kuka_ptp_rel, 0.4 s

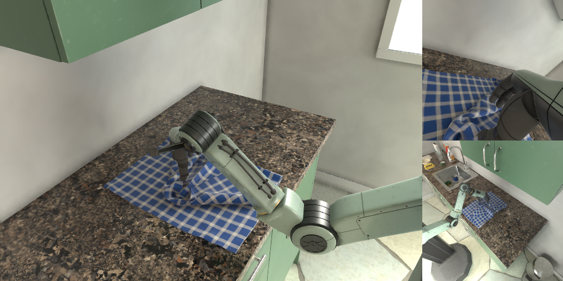R joints -107 49 87 -39 -104 41, -4 707 90, 7 16 -99, 69 71 16, 59, tips 19 17 149, 27 95 150, 5 95 150, -16 96 145. Torso joints 503. Camera -571 223 681, 68 46 -57, 54 -84 -3

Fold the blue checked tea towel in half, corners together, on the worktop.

PTP_REL {A1 7.66, A2 0.64, A3 1.26, A4 13.98, A5 1.96, A6 -15.16}
GRIP(59.9)
